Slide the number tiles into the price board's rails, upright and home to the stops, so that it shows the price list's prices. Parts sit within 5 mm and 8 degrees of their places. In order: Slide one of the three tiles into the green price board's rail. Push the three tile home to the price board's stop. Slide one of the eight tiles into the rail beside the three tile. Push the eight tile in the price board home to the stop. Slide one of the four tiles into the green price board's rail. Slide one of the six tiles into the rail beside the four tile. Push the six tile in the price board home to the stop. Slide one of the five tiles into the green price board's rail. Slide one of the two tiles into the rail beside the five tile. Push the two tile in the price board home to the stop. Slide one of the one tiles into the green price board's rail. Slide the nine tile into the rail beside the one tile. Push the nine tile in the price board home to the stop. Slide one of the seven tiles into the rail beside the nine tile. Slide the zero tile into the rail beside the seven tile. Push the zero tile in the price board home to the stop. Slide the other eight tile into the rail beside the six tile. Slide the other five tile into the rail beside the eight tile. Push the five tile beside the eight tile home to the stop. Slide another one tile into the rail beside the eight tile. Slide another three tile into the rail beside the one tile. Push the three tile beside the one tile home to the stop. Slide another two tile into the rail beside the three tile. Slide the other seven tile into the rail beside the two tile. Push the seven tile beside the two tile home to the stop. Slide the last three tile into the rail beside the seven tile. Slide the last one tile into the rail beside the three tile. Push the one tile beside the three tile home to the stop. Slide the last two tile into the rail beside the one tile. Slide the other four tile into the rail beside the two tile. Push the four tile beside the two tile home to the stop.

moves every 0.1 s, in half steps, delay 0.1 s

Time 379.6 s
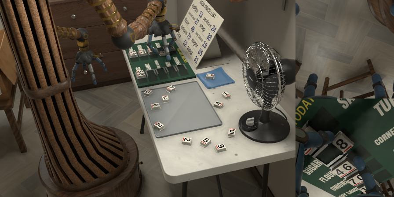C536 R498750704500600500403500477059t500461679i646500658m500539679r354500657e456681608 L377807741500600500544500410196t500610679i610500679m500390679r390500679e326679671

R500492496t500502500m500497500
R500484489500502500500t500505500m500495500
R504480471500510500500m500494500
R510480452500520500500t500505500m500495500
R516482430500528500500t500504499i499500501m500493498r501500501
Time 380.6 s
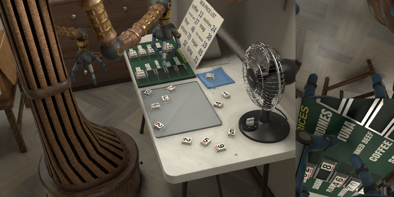C536 R504744674500600501402500518042t500469678i646500658m500531678r355500658e441688592 L377807740500600500544500410196t500610679i610500679m500390679r390500679e326679671

R519498408497536501500
R517500407497536501500
R518500405498536499500
R518500405498536499500
R520500406498536499500
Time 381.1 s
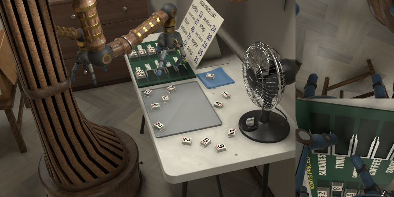C536 R509744651500600501412500548044t500468679i646500658m500532679r354500657e431689586 L378807740500600500544500410196t500610679i610500679m500390679r390500679e326679671

R522498407498536499500
R521498404500536500500
R521498404499536502500
R520500406497536501500
R516504409498536499500
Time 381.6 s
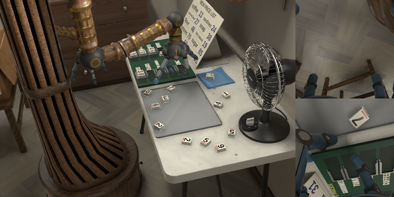C536 R516743623500600501437499577044t500468679i646500658m500532679r354500657e422689581 L378807740500600500544500410196t500610679i610500679m500390679r390500679e326679671

R514502408498536499500
R514500408498536499500
R516500409498536499500
R517502407498536499500
R519502408500536500500
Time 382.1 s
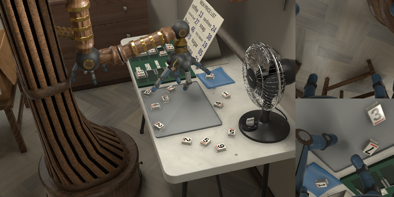C536 R520744597500600501467500594044t500468679i646500658m500532679r354500657e419689580 L378807740500600500544500410196t500610679i610500679m500390679r390500679e326679671

R518504410500534500500
R519504408497534501500
R517504407497536501500
R514502408498536499500
R516500409498536499500
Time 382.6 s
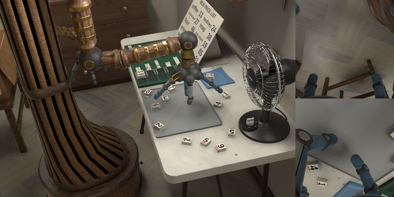C536 R526745572500600501501499600044t500468679i646500658m500532679r354500657e423690579 L378807740500600500544500410196t500610679i610500679m500390679r390500679e326679671

R519502408498536499500
R521504409500536500500
R521504409500536500500
R519506408498536499500
R516510409498536499500
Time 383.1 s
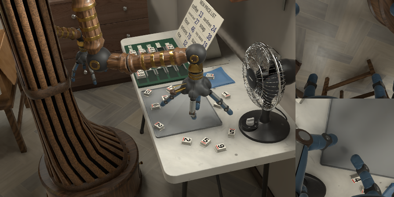C536 R532747546500600501536499593044t500468679i646500658m500532679r354500657e433689576 L378807740500600500544500410196t500610679i610500679m500390679r390500679e326679671

R515512411498536499500
R517512413498534499500
R515512417498532499500
R514512430498528499500
R513512442498522499500e527494479
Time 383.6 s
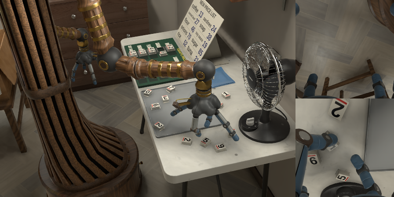C536 R536751523500600501563499577044t500468679i646500658m500532679r354500657e445687572 L378807740500600500544500410196t500610679i610500679m500390679r390500679e326679671

R508512462498514499500
R501510478498508499500
R498504495
R498500499
R499498502498500499500
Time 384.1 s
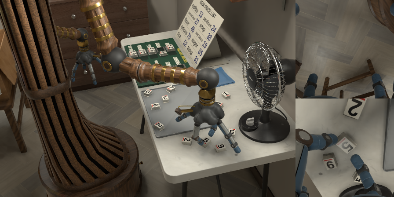C536 R538754517500600501569500573044t500468679i646500658m500532679r354500657e448687569 L378807740500600500544500410196t500610679i610500679m500390679r390500679e326679671

hold
R497498501
R497504501
R497510501
R497512503
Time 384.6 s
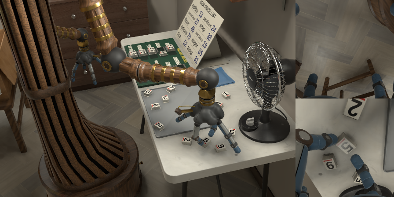C536 R538755518500600500569500572044t500468679i646500658m500532679r354500657e448687569 L378807740500600500544500410196t500610679i610500679m500390679r390500679e326679671

R497514503
R497514503
R497512503
R497506501
hold
